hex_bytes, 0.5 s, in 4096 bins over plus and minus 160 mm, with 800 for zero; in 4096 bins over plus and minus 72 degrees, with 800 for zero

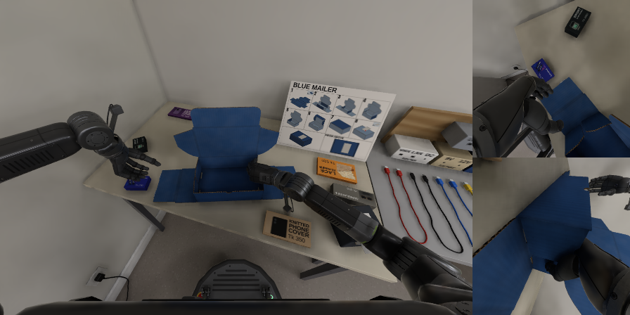R 85 566 417, -4 52 85, -100 0 -4, 0, tips 15 42 123, 20 54 126, 4 53 125, -13 51 121, -28 48 109. L -302 466 351, 61 78 14, 79 -60 -11, 63, tips 15 -8 124, 21 -86 125, 4 -85 125, -12 -86 121, -27 -89 109. Base. Head 0 49. Camera 1412, 0 76 65, 100 0 0

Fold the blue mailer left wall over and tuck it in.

8047C77FA800800800FFF80080080080080080080080080080080080080080080063E60C9568AF7CE6D7597800800800800800800800800800800800800800800800800800800800800
